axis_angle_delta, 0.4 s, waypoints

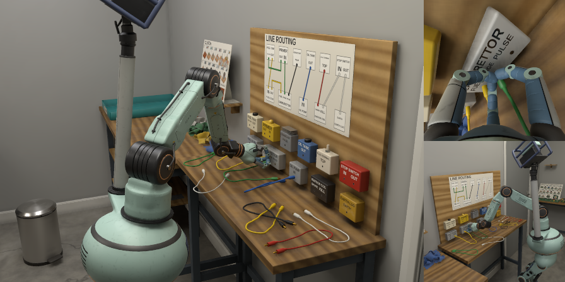R 570 366 50, 91 7 -41, -41 -3 -91, 0, tips 0 -1 131, 10 4 133, -11 1 136. Base. Camera -287 -1295 714, 32 90 -29, 94 -35 -2

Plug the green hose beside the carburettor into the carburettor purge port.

position: -1.4 0.0 -0.4; rotation: 0.03 -0.90 -0.43 8.1; gripper: 2.2; thumb: 0.0 -1.9 0.3; index: 0.6 0.6 0.0; middle: -0.8 0.7 -0.4
base: 0.0 0.0 0.0
